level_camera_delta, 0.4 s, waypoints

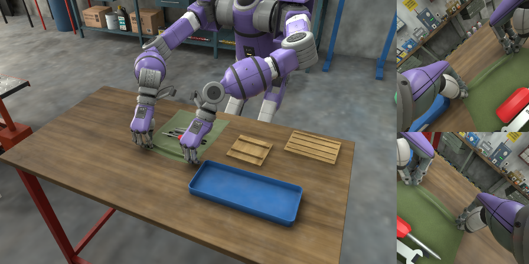R -201 655 812, 0 100 0, -31 0 -95, 0, tips 15 39 125, 26 48 125, 5 49 126, -13 47 121. L -50 654 735, 0 100 0, 62 0 79, 0, tips 15 -40 125, 21 -53 126, 4 -50 126, -12 -47 122. Base. Camera 1510, -3 60 80, 100 4 0

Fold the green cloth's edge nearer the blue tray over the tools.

R501495503500500500501t501522491i494488495m500493496r500501501 L503496502500500499500t502477490i499515494m500506497r500499500 B500500500
